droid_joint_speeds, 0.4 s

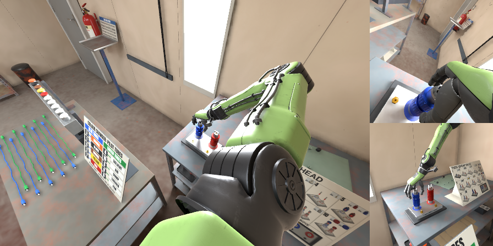R joints -54 89 91 -7 97, 354 -534 972, -1 1 -100, 99 -17 -1, 61, tips 15 9 124, 24 85 126, 6 85 125, -10 40 66. Torso joints 882. Base. Head -52 50. Camera 97 -61 1633, 39 -51 -77, -79 -61 0

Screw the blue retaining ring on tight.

[0.03, -0.02, -0.15, 0.43, -0.54, 0.37, 0.000, 0.000, 0.000, 0.000, 0.000, 0.000, 0.000, 0.000, 0.000, 0.000, 0.000, 0.000, -0.003, 0.000, 0.000, 0.000, 0.00, 0.00]
